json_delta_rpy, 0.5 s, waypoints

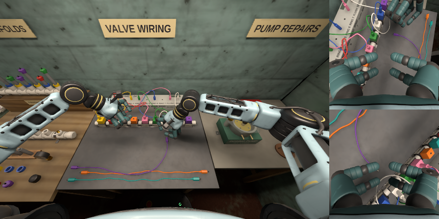R 410 2 107, -9 45 -89, 64 71 30, 16, tips 18 -16 109, 19 16 109, -19 16 109, -19 -16 109. L 439 158 188, 16 -59 -79, -97 -26 0, 22, tips 19 19 109, 19 -19 109, -19 -19 109, -19 19 109. Base. Head 0 49. Camera 132 0 590, 66 0 -75, 0 -100 0

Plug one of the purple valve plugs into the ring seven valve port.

{"right": {"position": {"x": 14.1, "y": -14.8, "z": -30.1}, "rotation": {"roll": -24.4, "pitch": -18.8, "yaw": 24.1}, "thumb": {"thumb_x": 0.0, "thumb_y": 0.2, "thumb_z": -0.3}, "index": {"index_x": 0.0, "index_y": -0.2, "index_z": -0.3}, "middle": {"middle_x": 0.0, "middle_y": 0.6, "middle_z": 0.2}, "ring": {"ring_x": 0.0, "ring_y": -0.4, "ring_z": 0.2}}, "left": {"position": {"x": 1.3, "y": 2.6, "z": 1.2}, "rotation": {"roll": 1.5, "pitch": 0.4, "yaw": 0.3}, "thumb": {"thumb_x": 0.0, "thumb_y": 0.6, "thumb_z": 0.3}, "index": {"index_x": 0.0, "index_y": -0.4, "index_z": 0.3}, "middle": {"middle_x": 0.0, "middle_y": -0.3, "middle_z": 0.1}, "ring": {"ring_x": 0.0, "ring_y": 0.3, "ring_z": 0.1}}, "base": {"forward": 0.0, "left": 0.2, "turn_left": 0.0}}
